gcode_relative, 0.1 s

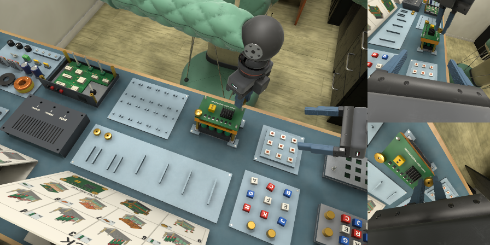R 693 205 123, 0 0 -100, -91 42 0, 21. L 727 373 137, 0 -91 -41, -100 0 0, 96. Base. Camera 1134 223 698, -47 -21 -86, -38 93 -1

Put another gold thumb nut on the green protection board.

T1 G91 G1 X-1.1 Y1.8 Z-4.4 A-0.1 B0.0 C0.3 S0.0
